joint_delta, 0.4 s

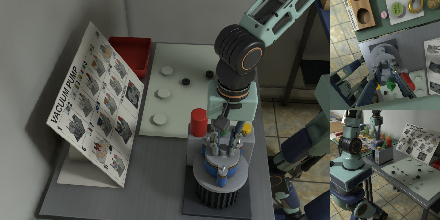R joints 0 16 23 110 -8 55 -53, 438 146 208, 0 0 -100, 98 -18 0, 23. Torso joints 351. Base. Camera 602 641 873, -4 -68 -73, -100 9 -2

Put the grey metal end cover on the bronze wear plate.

R497509498504495488505477 B500500500
